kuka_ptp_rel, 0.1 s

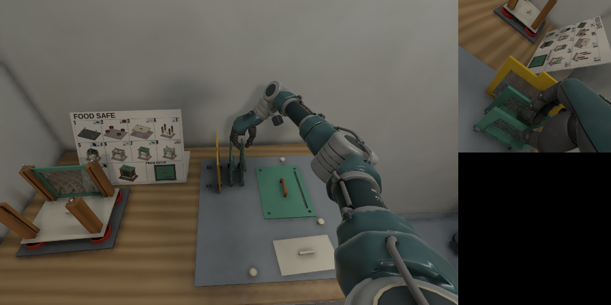R joints 64 45 -51 41 100 -80 -79, 637 -374 185, 0 0 -100, 43 90 0, 12, tips 15 33 125, 24 60 125, 7 60 125, -10 40 66, -21 39 59. Torso joints 850. Base. Head -28 44. Camera 127 -45 725, 64 -34 -69, -47 -88 0

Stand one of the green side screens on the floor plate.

PTP_REL {A1 -0.21, A2 -0.03, A3 0.06, A4 -0.05, A5 0.01, A6 0.14, A7 -0.15}
